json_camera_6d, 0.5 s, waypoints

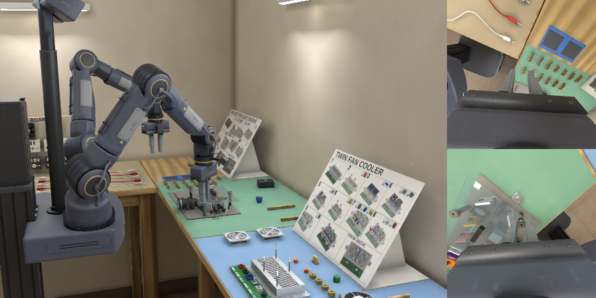R -68 170 1727, 0 98 21, -46 19 -87, 17. L -287 2 2093, 1 98 21, 80 -13 59, 27. Base. Camera 605, 0 -98 -21
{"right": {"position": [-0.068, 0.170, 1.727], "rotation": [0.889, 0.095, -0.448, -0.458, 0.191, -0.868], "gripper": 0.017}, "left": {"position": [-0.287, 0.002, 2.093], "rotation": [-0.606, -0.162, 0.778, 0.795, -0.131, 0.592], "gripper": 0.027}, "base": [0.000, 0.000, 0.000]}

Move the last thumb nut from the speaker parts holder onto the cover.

{"right": {"position": [-0.068, 0.178, 1.728], "rotation": [0.889, 0.095, -0.448, -0.458, 0.191, -0.868], "gripper": 0.000}, "left": {"position": [-0.287, 0.002, 2.093], "rotation": [-0.607, -0.164, 0.778, 0.795, -0.132, 0.592], "gripper": 0.027}, "base": [0.000, 0.000, 0.000]}
